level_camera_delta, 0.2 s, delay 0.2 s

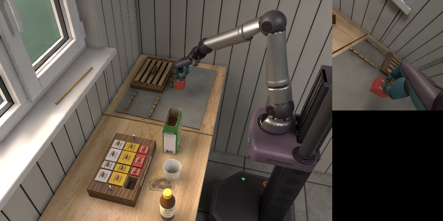R 74 918 1212, 0 100 0, -96 0 29, 0, tips 15 39 124, 16 55 125, 7 44 63, -10 42 56, -22 41 51. Base. Camera 1052, 0 69 72, 100 1 0

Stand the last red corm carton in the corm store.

R488481476t502510496i502489496m500500500r499501500l500500500 B500500500
